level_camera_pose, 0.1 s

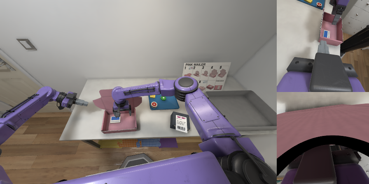R -108 614 297, 1 99 -13, 99 1 15, 89. L -364 546 344, 84 54 1, 9 -11 -99, 0. Base. Head -9 50. Camera 729, 0 77 64, 100 0 0
R473653324501599487599501515089 L409637336584554501509489401000 B500500500 E500500

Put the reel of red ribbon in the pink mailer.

R492652322501599488598501522089
